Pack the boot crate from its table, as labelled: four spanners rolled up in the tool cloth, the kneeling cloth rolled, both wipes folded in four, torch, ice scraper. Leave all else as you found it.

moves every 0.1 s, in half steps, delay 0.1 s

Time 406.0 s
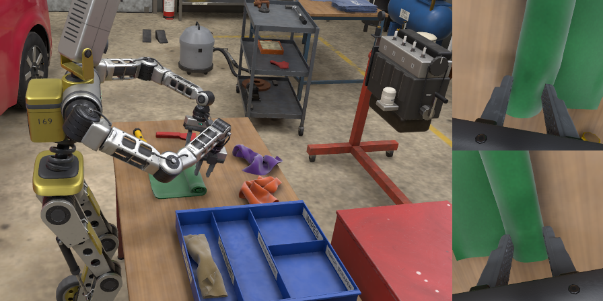C529 R495768675472596508594525522036e466722613 L483768726480596481405476479036e431699767

R509520504498502509500 L509520504498500509500e519506477
R509520504497500508500 L509522504497498508500
R506522502498500506500 L508522503498498506500
R502524501 L502524501
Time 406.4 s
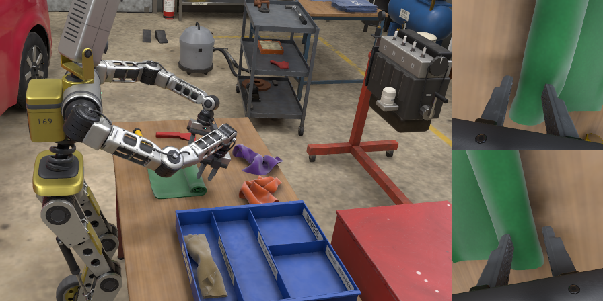C529 R497772676466594507592532521036e467721619 L485772727473594479407469478036e434701763

R497526498 L498524499
R494526498 L496526499
R494526501 L496526499
R496524499 L496524499
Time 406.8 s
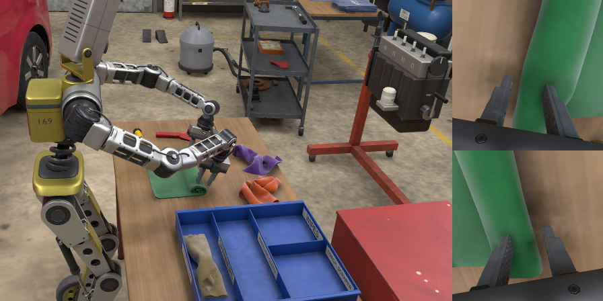C529 R496777676466594507592532521036e466722620 L485778726473594479408468478036e435704761

R496516499 L497518500
R498510499
hold
hold
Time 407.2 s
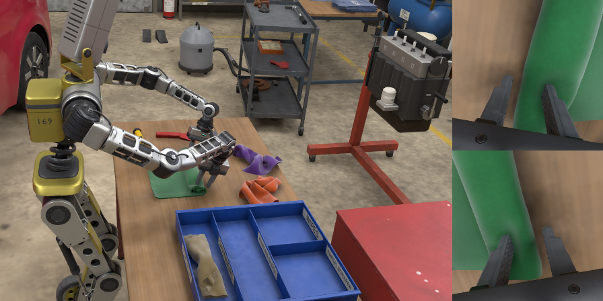C529 R496779676465594507592532521036e465723620 L485779726472594479408468479036e435705760

R494508498497500500491 L492510497500502500491
R491510496497500500482 L486510495502502501482
R491508496 L485510497
R491508496500500500490 L490510497501500498491
